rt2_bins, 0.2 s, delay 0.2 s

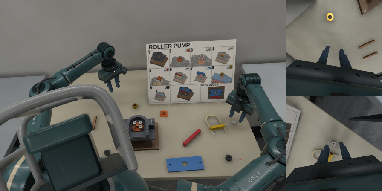R 575 -368 47, 1 1 -100, -49 -87 -1, 34. L 586 208 111, 0 0 -100, -87 49 0, 32. Base. Camera -113 -195 814, 67 25 -70, 27 -96 -7

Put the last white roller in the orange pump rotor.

0 129 128 124 127 127 128 177 128 128 128 128 128 128 180 128 128 128
